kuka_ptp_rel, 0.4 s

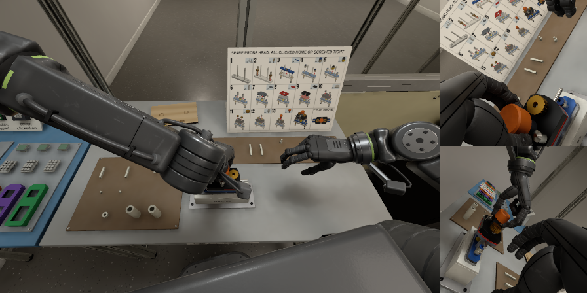R joints 118 120 -121 142 124 -54 -56, 289 -243 165, 16 39 -91, 36 83 42, 48, tips 13 9 104, 20 69 105, 5 70 105, -8 34 56, -18 32 50. L joints 117 10 -109 134 62 -64 100, 325 -70 153, -2 4 -100, -82 57 4, 26, tips 12 -20 104, 21 -58 105, 5 -59 105, -8 -34 48, -17 -32 45. Torso joints 740. Base. Head -13 53. Camera 125 -19 536, 58 -13 -80, -23 -97 0

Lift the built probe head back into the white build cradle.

R: PTP_REL {A1 0.03, A2 -0.11, A3 -0.05, A4 -0.08, A5 0.02, A6 0.04, A7 0.00}
R: GRIP(47.9)
L: PTP_REL {A1 -0.54, A2 -0.12, A3 -0.49, A4 -0.06, A5 -0.83, A6 -0.02, A7 0.27}
L: GRIP(12.1)
L: SET_thumb({thumb_x -2.6, thumb_y 26.1, thumb_z 8.2})
L: SET_index({index_x 2.8, index_y -13.4, index_z 4.7})
L: SET_middle({middle_x 0.6, middle_y -10.8, middle_z 4.3})
